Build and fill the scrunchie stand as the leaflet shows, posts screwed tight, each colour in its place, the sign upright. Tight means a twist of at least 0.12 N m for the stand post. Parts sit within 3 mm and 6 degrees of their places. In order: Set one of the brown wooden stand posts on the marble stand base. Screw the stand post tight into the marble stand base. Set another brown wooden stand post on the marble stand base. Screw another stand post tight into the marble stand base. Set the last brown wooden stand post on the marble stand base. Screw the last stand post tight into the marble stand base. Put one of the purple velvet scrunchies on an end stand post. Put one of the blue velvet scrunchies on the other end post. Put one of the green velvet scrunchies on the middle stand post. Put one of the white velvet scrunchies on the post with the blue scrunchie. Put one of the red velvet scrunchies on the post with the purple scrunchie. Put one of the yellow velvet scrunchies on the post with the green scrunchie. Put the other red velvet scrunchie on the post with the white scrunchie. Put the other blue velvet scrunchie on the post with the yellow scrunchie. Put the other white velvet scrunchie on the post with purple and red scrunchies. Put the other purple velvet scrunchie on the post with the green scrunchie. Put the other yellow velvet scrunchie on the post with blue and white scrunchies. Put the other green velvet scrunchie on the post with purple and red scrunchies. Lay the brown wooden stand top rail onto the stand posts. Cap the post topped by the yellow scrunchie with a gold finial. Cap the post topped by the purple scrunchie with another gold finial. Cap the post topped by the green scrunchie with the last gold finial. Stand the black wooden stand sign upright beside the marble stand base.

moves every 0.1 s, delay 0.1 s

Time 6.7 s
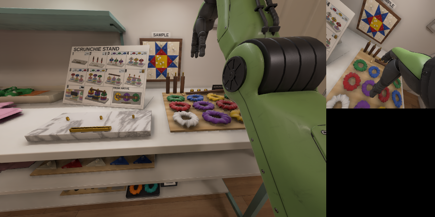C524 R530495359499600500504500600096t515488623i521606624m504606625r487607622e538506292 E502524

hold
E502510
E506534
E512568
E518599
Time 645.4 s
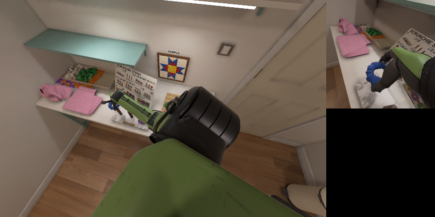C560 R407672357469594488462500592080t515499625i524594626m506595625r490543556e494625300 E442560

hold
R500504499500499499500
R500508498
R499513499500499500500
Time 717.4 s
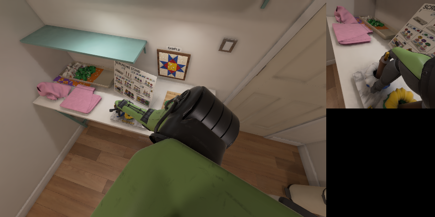C560 R406696357466593486462500592081t515497626i524593626m506593625r490540563e486621302 E442560

Ri500496500r500500497
Rm500497500
Rt500506501i499495500m500496500r500500497
R500498500500500500500r500501497
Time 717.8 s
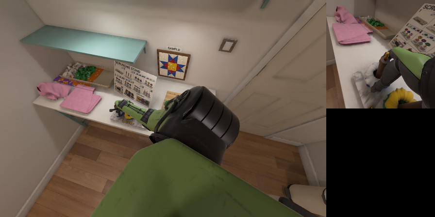C560 R406696357466593486462500592081t515497625i524593626m506593625r490540560e486621302 E442560

R500496500
R501497501
R503499501500501500500t501508501r500501498
R503501501
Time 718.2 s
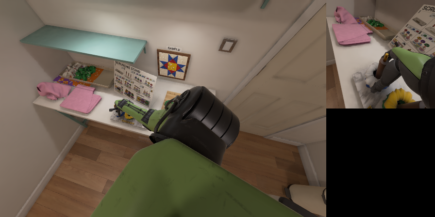C560 R407695358466593486462500593080t515497625i523592625m506592625r490541558e487622302 E442560

R501502500
Rt500507501r500501499
hold
hold
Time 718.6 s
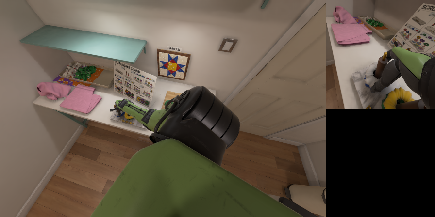C560 R407696358466593486463500593080t515497625i523592625m506592625r490543556e487622302 E442560

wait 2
Rt500504500i500498500m500498500
Rt501500500i500499500m500499500
Rt500499500i500502500m500502500
Rt500498500i500503500m500503500
Rt500497500i500505500m500505500
